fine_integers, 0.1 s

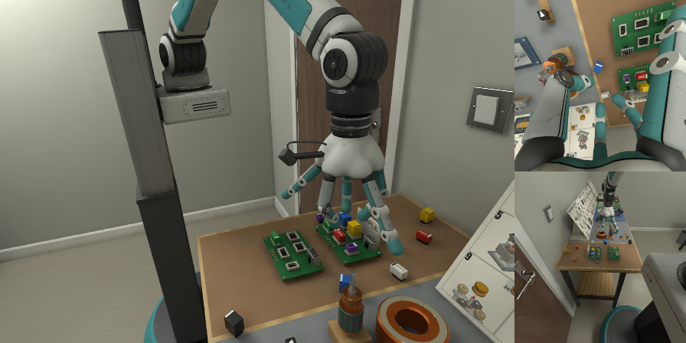R 225 -610 173, 0 0 -100, 95 32 0, 40, tips 0 -28 146, 112 -37 130, 17 23 146, -17 23 146, -109 -35 133. Base. Camera -44 -975 458, 27 87 -40, 94 -33 -8
22545,-61017,17304,18313,25504,42,4035,0,-2785,14589,11191,-3671,12997,1662,2293,14606,-1662,2299,14603,-10878,-3528,13289,0,0,0

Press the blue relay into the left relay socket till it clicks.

23143,-61548,14198,12991,28598,61,3545,0,-2885,14589,11290,-3671,12897,1662,2293,14706,-1661,2299,14703,-11278,-3628,12889,-24,-15,0
